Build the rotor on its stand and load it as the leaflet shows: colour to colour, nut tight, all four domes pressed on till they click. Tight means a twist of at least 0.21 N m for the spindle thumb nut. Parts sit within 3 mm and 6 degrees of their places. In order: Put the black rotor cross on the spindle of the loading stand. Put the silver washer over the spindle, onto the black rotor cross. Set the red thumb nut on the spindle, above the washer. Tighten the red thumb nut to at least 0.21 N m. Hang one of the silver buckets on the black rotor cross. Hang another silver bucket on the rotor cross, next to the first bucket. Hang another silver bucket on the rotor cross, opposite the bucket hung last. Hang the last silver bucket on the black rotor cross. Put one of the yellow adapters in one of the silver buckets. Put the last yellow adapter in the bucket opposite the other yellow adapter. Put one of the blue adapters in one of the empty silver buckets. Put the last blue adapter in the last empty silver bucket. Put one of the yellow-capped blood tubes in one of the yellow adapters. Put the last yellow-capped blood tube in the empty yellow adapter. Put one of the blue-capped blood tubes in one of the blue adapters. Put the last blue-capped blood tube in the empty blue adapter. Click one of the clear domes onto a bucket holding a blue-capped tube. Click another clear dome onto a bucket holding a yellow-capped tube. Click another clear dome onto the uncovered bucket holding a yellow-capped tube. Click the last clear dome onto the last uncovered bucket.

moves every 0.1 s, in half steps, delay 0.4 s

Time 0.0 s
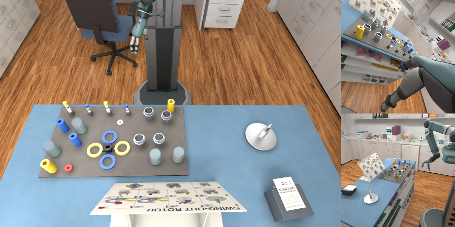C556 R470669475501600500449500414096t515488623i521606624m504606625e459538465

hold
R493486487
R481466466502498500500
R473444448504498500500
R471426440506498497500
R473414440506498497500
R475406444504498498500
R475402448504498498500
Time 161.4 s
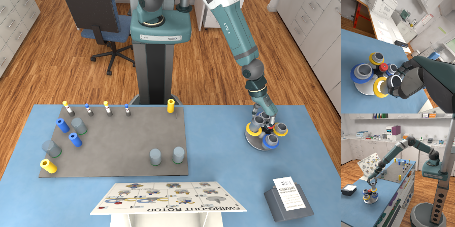C556 R602672363501600498565497424034t516522624i522570625m504572625e531571439

R498504502
R498510500500500500500
R498516500
Rt503517496
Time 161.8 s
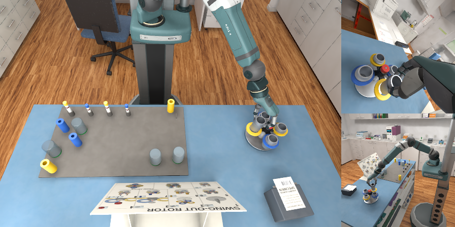C556 R603672363502600498566497425034t516522624i522570625m504572625e532572439

hold
hold
R500524500
R500548500
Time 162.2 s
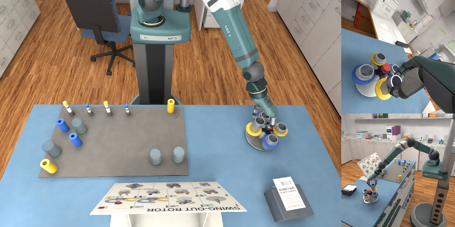C556 R603674363502600497566497425034t516522624i522570625m504572625e532573439

R500550498
R500538500
R500518500
R500504500t501516496
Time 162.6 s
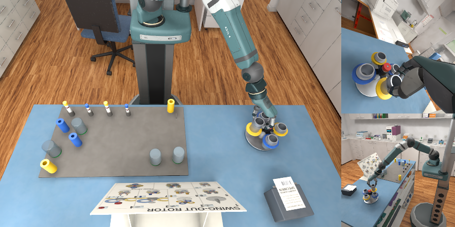C556 R603677363502600498566497425034t517522624i522570625m504572625e533574438

R498500500
hold
Rt500512498i499492499m500496499
Rt500504500i500497500m500499500
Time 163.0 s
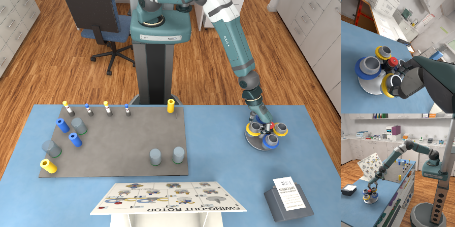C556 R603685363502600498566497425034t517522624i522570625m504572625e534579436

R500498500t500499500i500501500m500501500
Rt500497500i500503500m500503500
Rt500496500i500505500m500505500
Rt499493500i500508500m500508500
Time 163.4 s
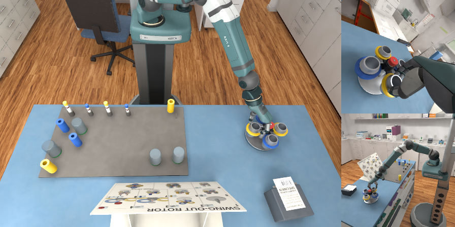C556 R603685363502600498566497425034t517522624i522571625m504572625e534579436

Rm500505500
Rt499497500i499503500
hold
hold
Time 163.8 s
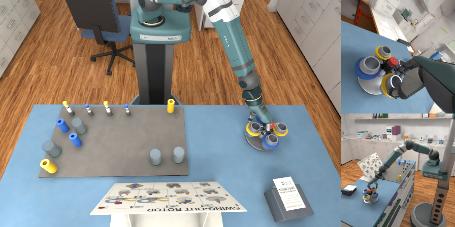C556 R603685363502600497566497425043t517518625i522575626m504576625e534579436

R500496500
R496472502
R488444505
R467430513500502500500
R444432521502504502500
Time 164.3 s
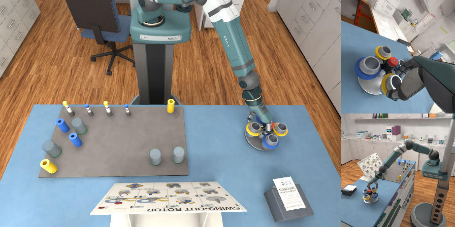C556 R603685363502600498566497425051t516514625i521580626m504580625e534579436

R424450527504508504500
R411474532504508504500
R405494535504510504500
R403506535504510504500
